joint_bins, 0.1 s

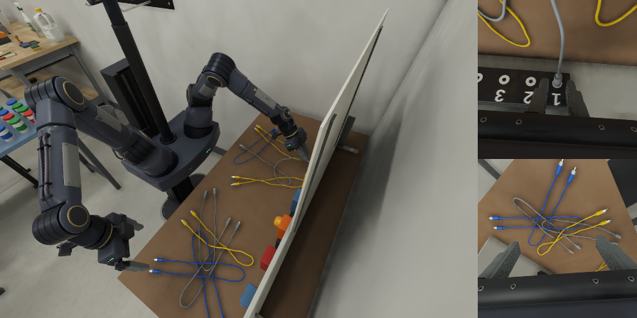R joints 13 9 -29 88 6 73 -100, 380 -459 1058, 17 24 -96, -83 56 0, 110. L joints -37 58 -59 99 -80 -24 94, 630 218 906, 64 -1 -76, 2 100 0, 25. Torso joints 513. Base. Camera 753 -469 1652, -39 53 -76, 85 53 -6

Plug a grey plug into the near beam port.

128 128 128 127 128 129 128 255 117 122 124 142 136 135 126 57 127 128 128 128
